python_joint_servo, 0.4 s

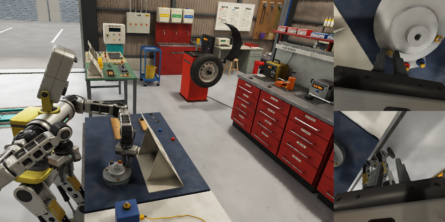R joints 106 87 -73 132 -66 114 -110, 263 -332 231, 0 0 -100, -35 -94 0, 29. L joints 83 10 -85 85 83 -93 -27, 438 -17 71, 0 0 -100, -98 21 0, 18. Torso joints 399. Base. Camera 657 -1073 886, -2 91 -41, 100 5 6
right.servo_j([1.856, 1.524, -1.277, 2.297, -1.152, 1.984, -1.926])
right.gripper.move(0.029)
left.servo_j([1.445, 0.176, -1.484, 1.491, 1.445, -1.628, -0.473])
left.gripper.move(0.018)
torso.move(0.399)
base.move(0.000, 0.000, 0.000)

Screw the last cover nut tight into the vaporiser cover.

left.servo_j([1.445, 0.177, -1.484, 1.492, 1.445, -1.628, -0.470])
left.gripper.move(0.009)
